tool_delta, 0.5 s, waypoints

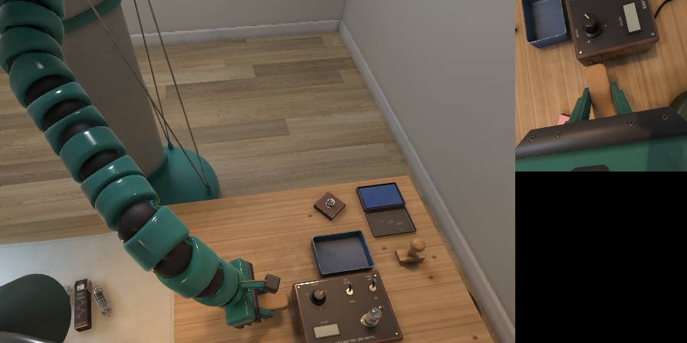R 24 744 232, 49 87 7, 16 -1 -99, 35. Camera 796, 1 79 61, 100 -1 0

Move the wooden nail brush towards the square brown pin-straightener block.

R506499491501500500490
